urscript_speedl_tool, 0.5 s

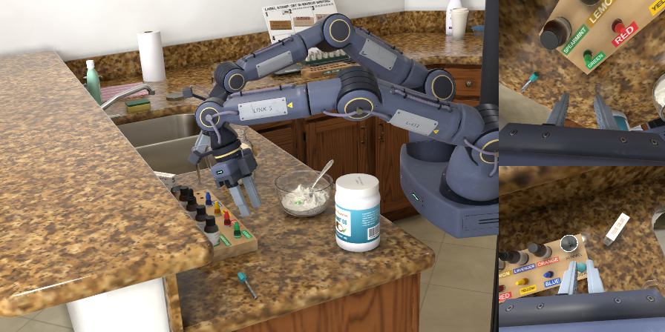R -182 589 1608, -47 88 -9, -20 0 98, 14. L -42 616 1316, 30 94 -17, 48 0 88, 40. Base. Camera 732, -3 37 93, 100 7 0

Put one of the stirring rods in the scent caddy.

speedl(in_tool([0.000, 0.000, 0.005, 0.00, 0.01, -0.03]), a=5) # right
rq_move(255) # right
speedl(in_tool([-0.010, -0.145, 0.065, 0.53, -0.35, 1.11]), a=5) # left
rq_move(162) # left
set_base([0.000, 0.000, 0.000])
